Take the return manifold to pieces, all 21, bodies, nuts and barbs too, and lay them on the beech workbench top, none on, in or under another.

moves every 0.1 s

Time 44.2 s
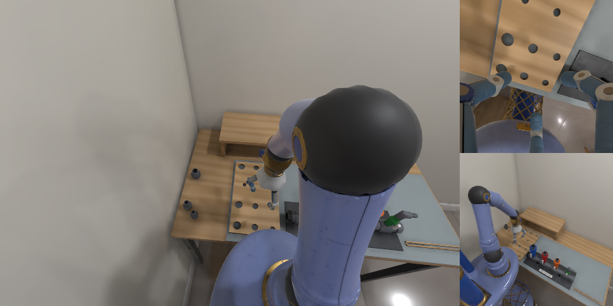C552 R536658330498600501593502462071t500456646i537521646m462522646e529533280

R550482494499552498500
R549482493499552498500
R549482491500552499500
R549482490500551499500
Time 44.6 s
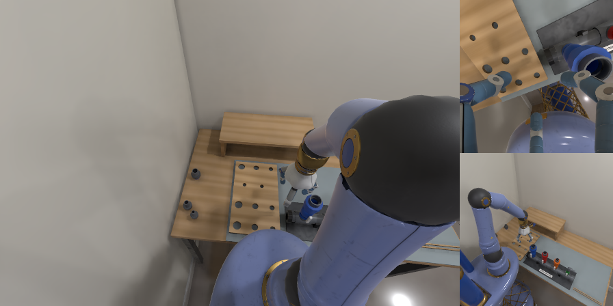C552 R556651327498600501542502409071t500456646i537521646m462522646e537530273

R550484489499551499500
R548488489499550499500
R536503491499538498500
R523516494499523498500
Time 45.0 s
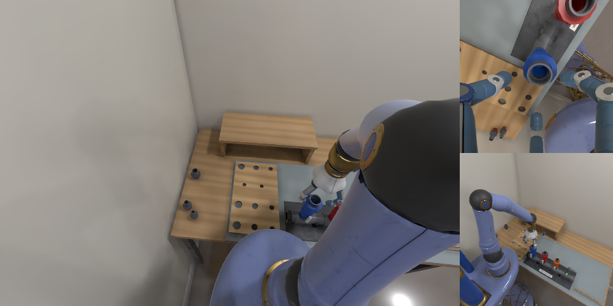C552 R573649322499600500481500402071t500456646i537521646m462522646e541530272

R511515498499511498500
hold
hold
hold
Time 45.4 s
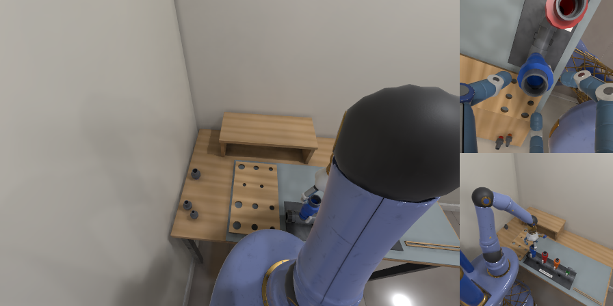C552 R575651322500600500475500403071t500456646i537521646m462522646e538531278

R500511501
R500522500
R500527500
R500524500
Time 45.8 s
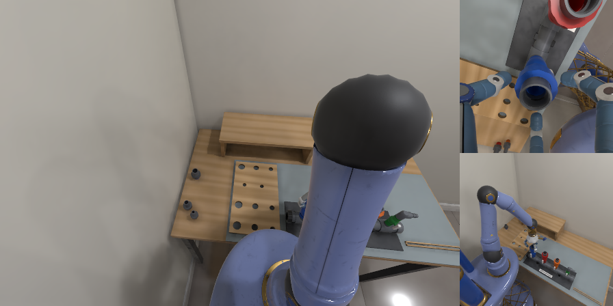C552 R575660322500600500475500403071t500456646i537521646m462522646e536534286

R500514499
hold
R500500500
Rt500503500i498499500m502499500
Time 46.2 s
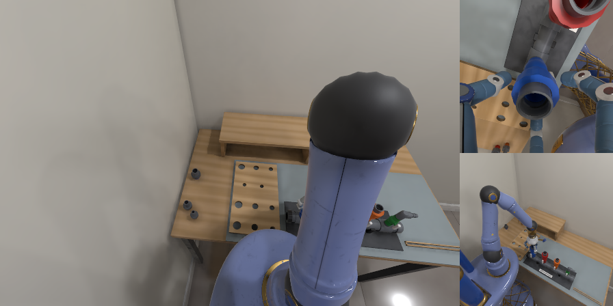C552 R575662322500600500475500403071t500456646i537521646m462522646e536536290

Rt500508500i493496500m507496500
Rt500512500i490494500m510494500
Rt500507500i494497500m507496500
Rt500506498i492495498m508495498
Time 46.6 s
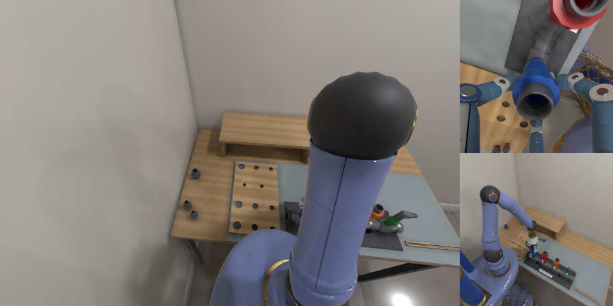C552 R575662322500600500475500403056t500464647i531518646m469518646e536536290

Rt500517494i480488492m520489492
Rt500527489i468481483m531482483
Rt500528488i467481482m532482482
Rm531482483
Rt500527489
hold
Ri468480482
hold
R500499499500496500500
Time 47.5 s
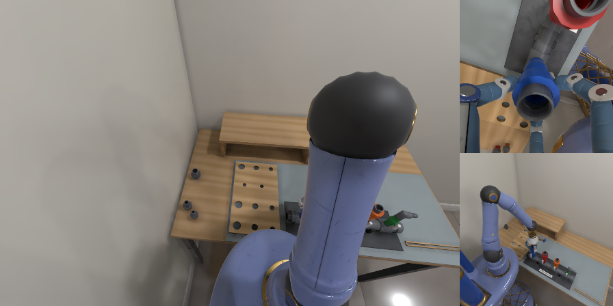C552 R575663322500600500475500403052t500466646i529517645m471517645e536536290

R500499499500477500500
R499499500500456500500
R499499500499445500500
R500499500499443500500
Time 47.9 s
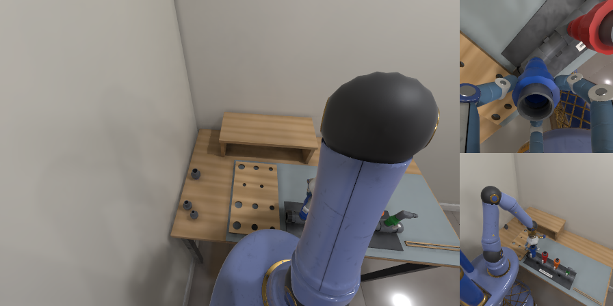C552 R575663322500600500517500401052t500466646i529517646m471517645e539535288

R499499500500443500500
R499499499500443500500
R500499499499443500500
R499499500499443500500
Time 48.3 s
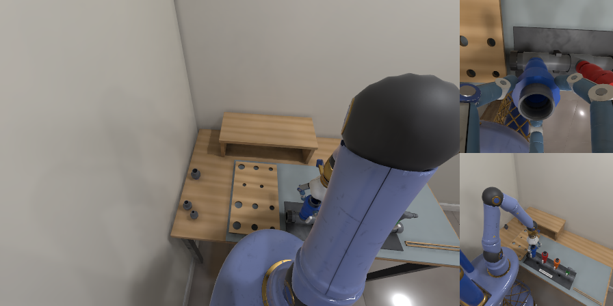C552 R575663322500600500589500454051t500466646i529517646m471517645e544534285

R499499500499443500500
R499499499500443500500
R499499499500443500500
R499499499499443500500i469479482
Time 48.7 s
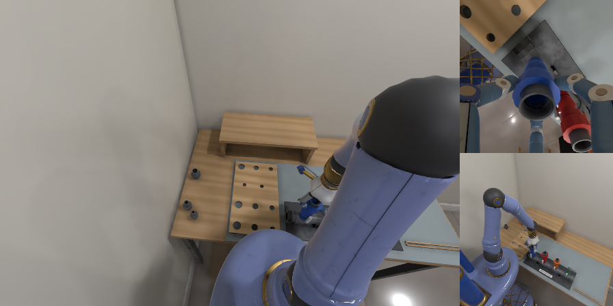C552 R575662322500600501594500534051t500466645i529517646m471517645e547533283

R499499500499443499500
R499499500499443499500
R499499499500444500500
R499499499499443500500
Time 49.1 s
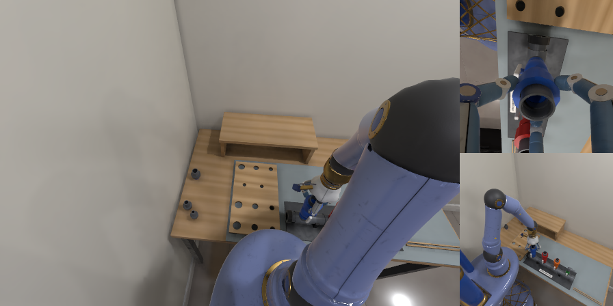C552 R575662322500600500538500592051t500466645i529517645m471517645e550533282

R499499499499443499500
R499499500499443499500
R499499499500443500500
R500499499500443500500
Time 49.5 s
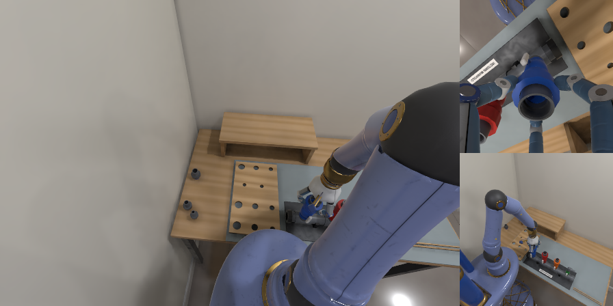C552 R575662322500600500458500591051t500466645i529517645m470517645e552533281

R500499499500443499500
R499499500499443499500
R499499500499443499500i470478482m532483483
R500499500500443500500
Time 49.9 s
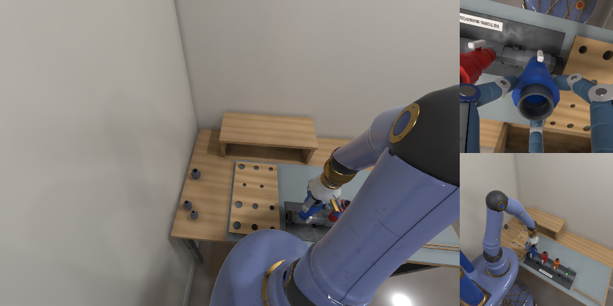C552 R574662322500600500405500531051t500466646i529517645m471517645e554533280

R500499499500444500500
R500499499500444499500
R500499500500443499500
R500499500500445500500
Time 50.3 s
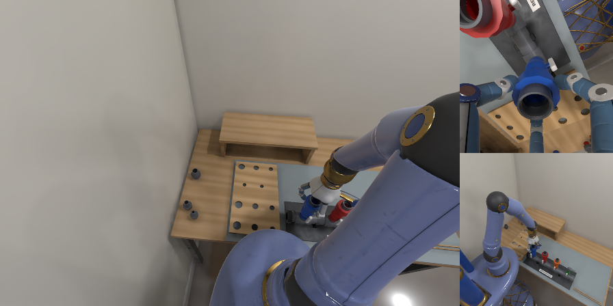C552 R575662322500600500413500451051t500466646i529516645m471517645e556533279

R500499500500456500500
R500499500500467500500
R500499500500473500500
R500499499500475500500m530482484e510501493
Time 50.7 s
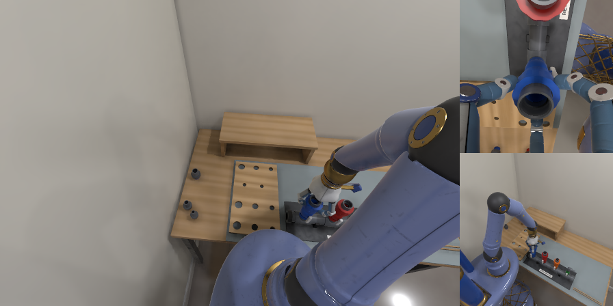C552 R575662322500600500450500413051t500466646i530516645m472517645e558533278

R499499499500473500500e524503487
R500499499500471500500e536506482
R500499500500469500500e545510480
R500499500501471500500t500521493i475485488m523486489e546514479
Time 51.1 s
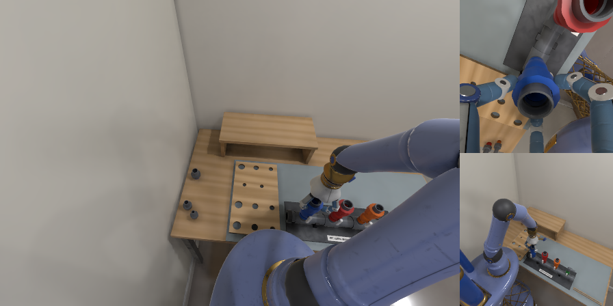C552 R575662322500600499490499400051t500466646i530516645m472517645e571535272

R500499501501481500500t500507498i491494497m508495497
Rt500499500i501500500m500500501e512505494
Rt500499500i501500500m500501500
Rt500498500i501500500m499501500
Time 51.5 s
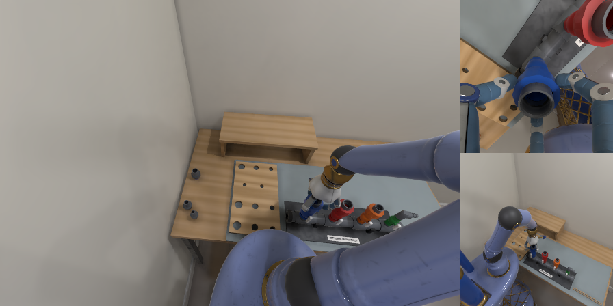C552 R575662322501600500507500400056t500464646i532517646m470518646e579538268

Rt500498500i501500500m499501500
Rt500494500i505502500m494503500
Rt500494500i506504500m492503500
Rm494503500
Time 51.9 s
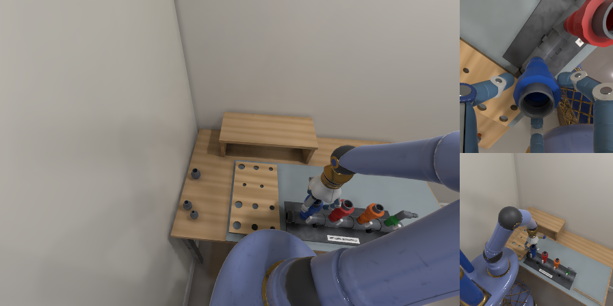C552 R575662322500600500507500400062t500460646i535518646m467520646e579538268

hold
R500500500500504500500t500499501i501501501
R500500500500523500500m499500501e496498502
R500499500500543501500
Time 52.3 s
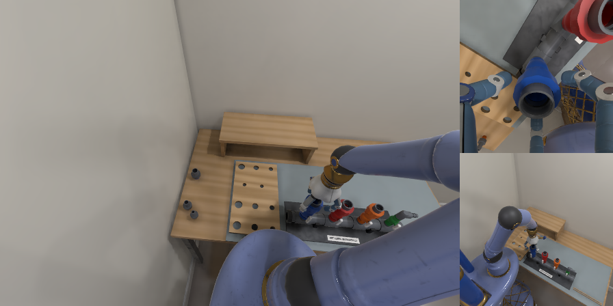C552 R575662322500600500501500400071t500457646i539522646m463522646e578538269

R500499500500554501500
R500500500500557500500
R500500500500557500500
R500499500501557500500
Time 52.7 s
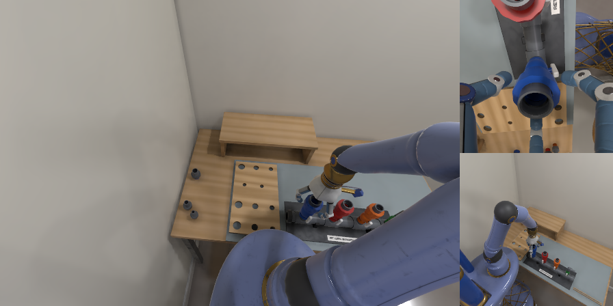C552 R575662322500600500424500435072t500456647i538522647m462522647e571535272

R500499500501557500500
R500500500500557500500
R500500500500556501500
R500500500500556501500
